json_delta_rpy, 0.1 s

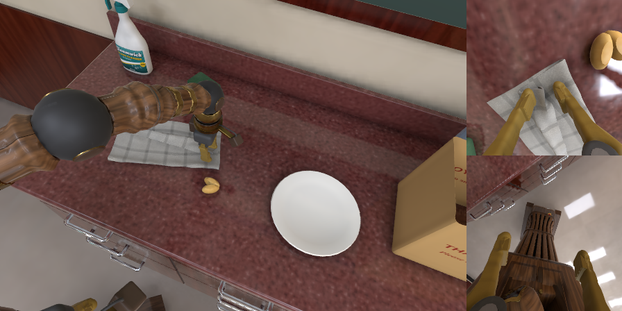R 299 19 1143, 0 -1 -100, 0 -100 1, 100. L 589 394 902, 0 0 -100, -66 -75 0, 30. Camera 443 -20 1574, 25 47 -85, 92 -39 6

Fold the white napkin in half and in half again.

{"left": {"position": {"x": -0.4, "y": -0.1, "z": -0.2}}}
